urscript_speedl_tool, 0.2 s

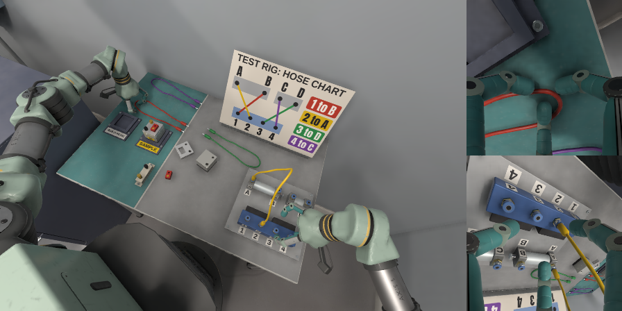R 216 634 99, -34 93 12, -86 -36 36, 65, tips 0 -41 146, 35 20 147, -35 20 147. L -369 765 634, 0 100 0, -92 0 39, 26, tips 0 22 132, 18 -11 132, -18 -10 132. Base. Camera 765, 8 88 47, 100 -9 0

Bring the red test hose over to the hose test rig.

speedl(in_tool([0.000, 0.000, 0.000, 0.00, 0.00, 0.00]), a=5) # right
rq_move(138) # right
set_thumb([0.000, 0.000, 0.000]) # right
set_index([0.000, 0.000, 0.000]) # right
set_middle([0.000, 0.000, 0.000]) # right
speedl(in_tool([0.000, -0.002, 0.005, 0.00, 0.00, 0.00]), a=5) # left
rq_move(209) # left
set_thumb([0.000, -0.002, 0.001]) # left
set_index([-0.004, 0.003, 0.000]) # left
set_middle([-0.003, 0.003, 0.000]) # left
set_base([0.000, 0.000, 0.00])
